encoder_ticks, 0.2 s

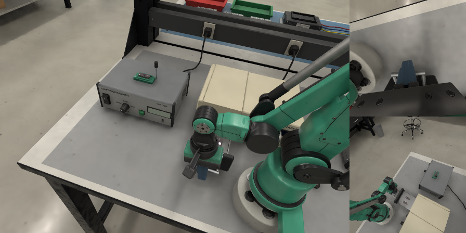R joints -2 -4 152 1 98 92, 155 7 49, -14 1 -99, 99 0 -14, 0. Camera 167 282 504, 17 -68 -72, -95 -31 7
2024,2007,3782,2055,3161,3097,0

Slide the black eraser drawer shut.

2044,2008,3783,2051,3162,3077,2
